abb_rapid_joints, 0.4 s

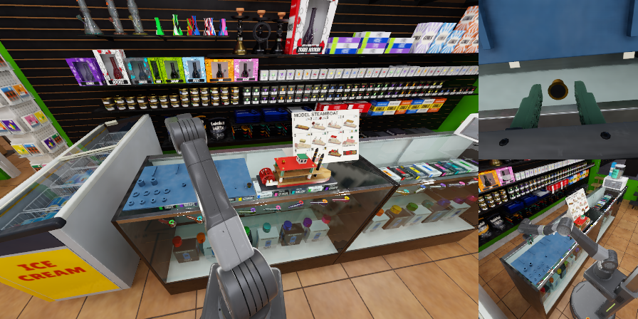R joints -34 63 34 0 83 21, 690 341 25, 0 0 -100, -22 97 0, 38. Torso joints 480. Head 4 36. Camera -80 8 579, 81 6 -59, 7 -100 0
MoveAbsJ [-33.6,62.8,34.1,-0.1,83.0,20.8], vmax, fine, tool0;
g_MoveTo 37.7;
Set_torso [480.0];
Set_head [4.0,36.0];

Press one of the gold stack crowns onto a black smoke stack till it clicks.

MoveAbsJ [-33.7,63.1,34.4,-0.1,82.6,20.8], vmax, fine, tool0;
g_MoveTo 12.7;
Set_head [4.1,36.0];
